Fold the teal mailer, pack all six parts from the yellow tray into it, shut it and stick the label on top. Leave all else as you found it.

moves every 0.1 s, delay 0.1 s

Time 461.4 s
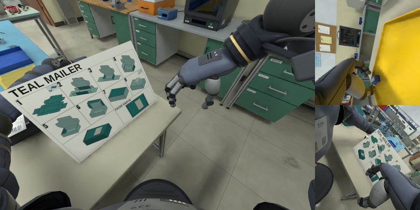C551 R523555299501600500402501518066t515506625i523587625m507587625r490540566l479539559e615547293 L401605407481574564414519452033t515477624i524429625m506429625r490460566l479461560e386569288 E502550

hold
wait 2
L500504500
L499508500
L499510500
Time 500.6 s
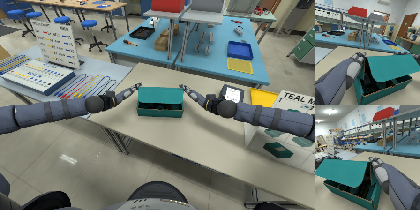C551 R533615350429571504490485598029t550605576i527643597m504654602r483645597l460622586e628557277 L479615352571570499484515402029t550396578i527357597m504347602r483355598l460377585e380557285 E502550

Rt510495503 L502503500t506504503
Rt507496501 Lt506503502
Rt505497500 Lt505502500
Rt503499500 Lt505502499
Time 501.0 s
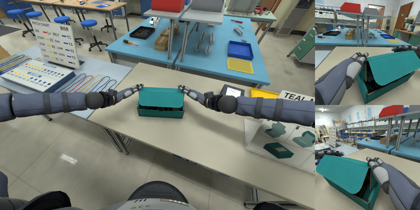C551 R533615349432573502488487598033t558600578i527643597m504654602r483645597l460622586e627552280 L479615352568573497481514403032t556399579i527357597m504347602r483355598l460377585e382552288 E502550

R500500500t503499499 Lt504500497
R501500500t502500499 L501500501500500501500
R510492495500501498500t501501497 L505500504499501509500t500498497
R521480488500503497500 L509500509498502520500t497497498e529458530
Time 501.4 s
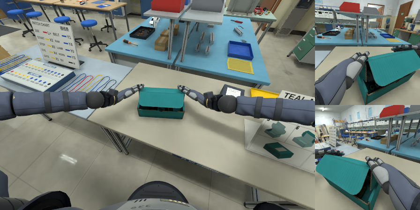C551 R535614348433574502488487598033t560600576i527643597m504653602r483645597l460622586e628550279 L480616353565576496480512403032t559399576i527357597m504347602r483355598l460377585e385548290 E502550

R521473476500504489500t496503498 L511499512497502526500t499498498e542446535
R513474463500503478500e506457484 L511501511497502527500t497498499e548450532
R505474456500502471500t496502500e502465488 L510501513497502527500t499499499e552458528
R501477452499502469500e498477495 L510503514497502527500t498499500e552472525
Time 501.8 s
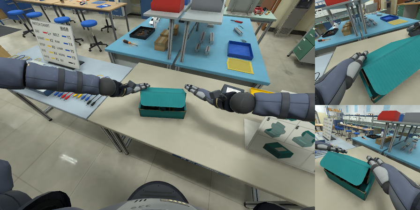C551 R542602333460592506490489599030t556603575i527643597m504654602r483645597l460622586e631535271 L483617359527596490475497403029t556396574i527357597m504347602r483355598l460377585e403528304 E502550

R491481454498500471500e487478514 L515506513498503522500e543492521
R478487458498497476500e471471534 L522511511498503513500t501500500e530513518
R461496468498494486500e459475546 L526516510499503505500e518527516
R446506479497491496500e454489550 L526518509499503500500e512534514
